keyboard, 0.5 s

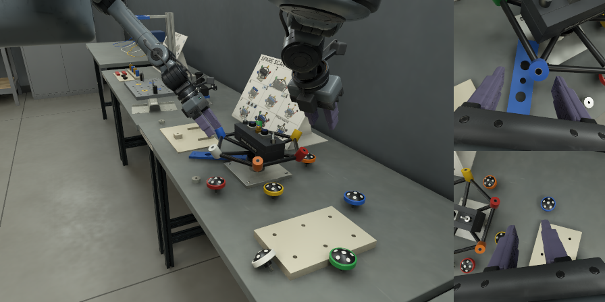R 212 265 722, 37 82 44, 76 0 -65, 36. L -46 422 1068, 59 78 -19, -22 -7 -97, 72. Base. Camera 531, 0 43 90, 100 0 0

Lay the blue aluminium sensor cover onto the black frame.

L> a2 f11 w1 q1
